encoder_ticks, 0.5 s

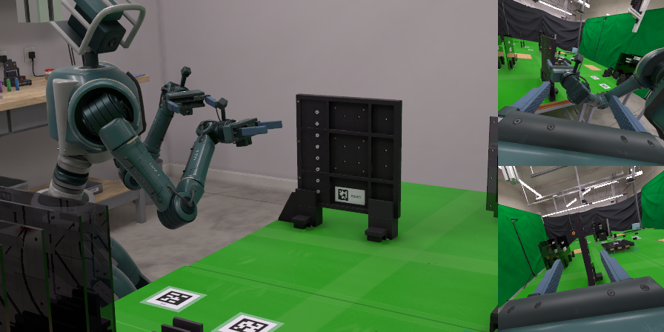R joints 31 8 -49 113 -73 -98 -127, 493 -174 1058, 71 -68 16, -69 -72 0, 70. L joints 12 11 9 142 -89 85 -25, 324 76 1086, 21 -98 -7, -98 -21 -2, 110. Torso joints 355. Camera 31 -2236 1475, 18 95 -24, 98 -20 -3
2395,2140,1494,3335,1214,928,608,70,2189,2176,2147,3662,1035,3015,1760,110,355

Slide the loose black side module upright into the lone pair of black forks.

2394,2142,1493,3330,1215,930,615,70,2189,2176,2146,3662,1035,3015,1760,110,355
